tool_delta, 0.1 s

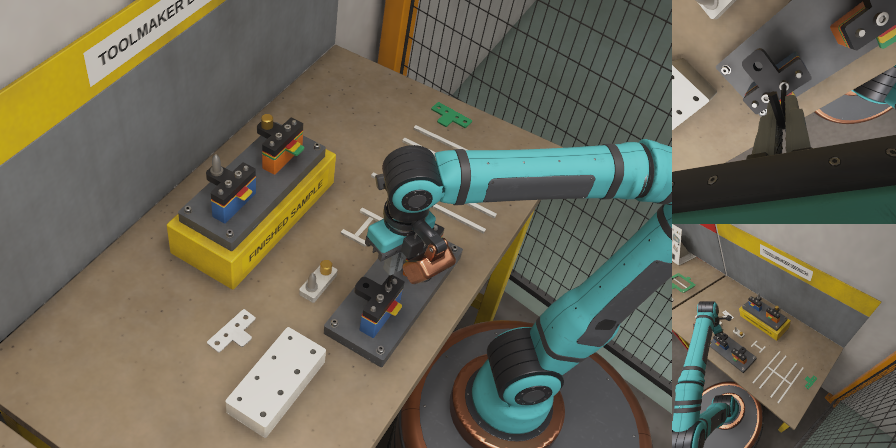R 174 1124 882, -1 100 2, 82 0 57, 6. Camera 1292, 5 76 65, 100 -7 0

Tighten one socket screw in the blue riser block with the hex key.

R499500501500500500494
